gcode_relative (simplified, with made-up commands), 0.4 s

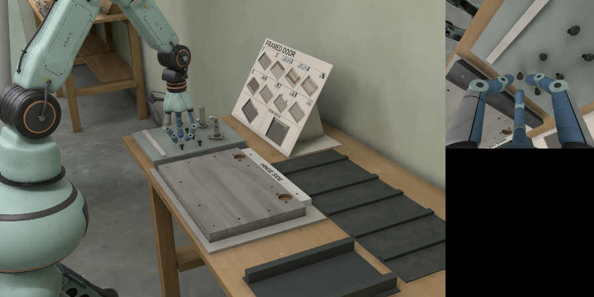R 395 148 47, -1 0 -100, 96 27 -1, 24, tips 0 -21 147, 17 10 146, -17 10 146. Base. Camera -71 -1340 699, 34 84 -41, 92 -40 -5

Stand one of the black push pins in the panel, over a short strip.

G91 G1 X0.1 Y1.0 Z-15.7 A0.0 B0.0 C-0.4 S25.1
